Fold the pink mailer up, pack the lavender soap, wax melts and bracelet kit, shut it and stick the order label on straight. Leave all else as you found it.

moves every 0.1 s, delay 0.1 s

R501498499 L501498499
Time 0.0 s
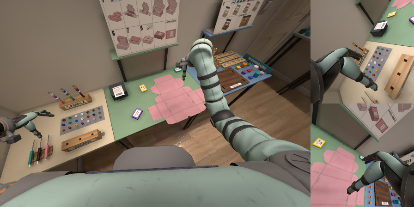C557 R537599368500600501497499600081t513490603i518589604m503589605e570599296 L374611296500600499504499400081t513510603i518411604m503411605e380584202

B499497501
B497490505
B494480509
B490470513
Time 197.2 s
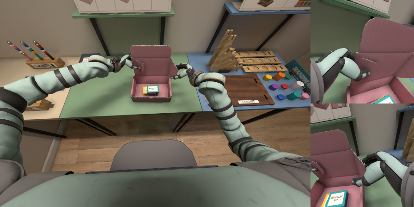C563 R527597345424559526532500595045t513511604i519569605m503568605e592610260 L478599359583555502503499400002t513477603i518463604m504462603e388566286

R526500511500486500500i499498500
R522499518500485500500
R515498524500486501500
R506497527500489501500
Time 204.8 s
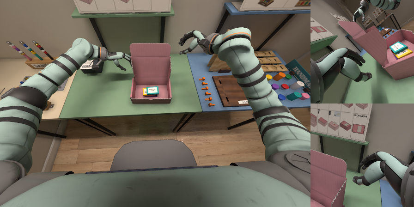C563 R528573358437574524504473596034t513516604i518562605m503563605e603586282 L461606363543590500414541469034t513484605i517437605m503438605e396572290

R468501497508503489500t500491500i500509500m500509500 L524523497496517499500
R463500497509504487500i500509500 L526525497495518499500e554511524
R463498497509504488500 L524522497496516499500e556508520
R462497497508504488500 L520516495498510500500e542505513
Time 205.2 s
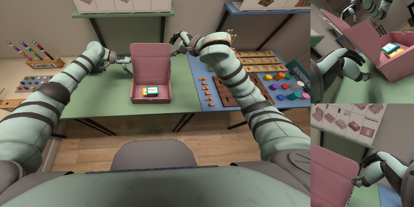C563 R512574358454581538503459591051t513508604i518571605m503571605e590588290 L473617361543588482410542491034t513484605i517437605m503438605e417576299

R460497498508504488500 L515510494499504501500e525504505
R461496498507504489500 L511508493e514506500
R464497498504504491500 L510508493e509508498
R467497498503504493500 L510507494
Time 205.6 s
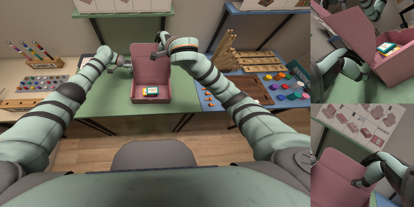C563 R498573358468583546501452588052t513507604i518572605m503572605e573587299 L477621360542589481409541492034t513484605i517437605m503438605e424580299

R471498499503503494500 L509506496
R482498499 L506503497
R495498498500500499500
R501498498500500500500
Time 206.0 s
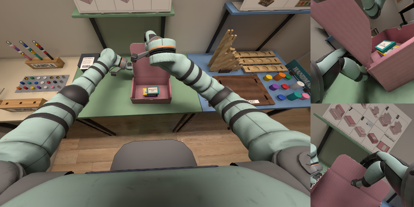C563 R490573358474584549501450587052t513507604i518572605m503572605e564586301 L480624359542589481409541492034t513484605i517437605m503438605e425581298

hold
hold
hold
R499498500t500507500i500495500m500495500
R499498500 L500498498
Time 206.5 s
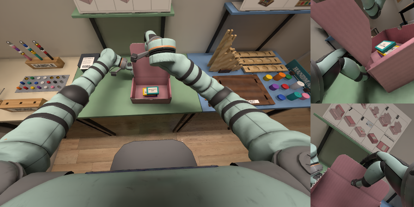C563 R490573358474583549501450586052t513507604i518572605m503572605e563586301 L480624359542589481409541492034t513484605i517437605m503438605e425581298

Ri500495500
Rt500505500i500495500m500495500
Ri500495500m500495500
Rt500503500i500495500m500495500
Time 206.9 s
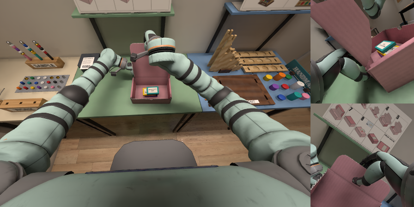C563 R489573359474583549501450586038t513515604i518565605m503565605e563586301 L480624359542589481409541492034t513484605i517437605m503438605e425581298

Rt500503500i500495500m500495500
Rt500503500i500495500m500495500
Rt500503500i500495500m500495500
Rt500503500i500495500m500495500
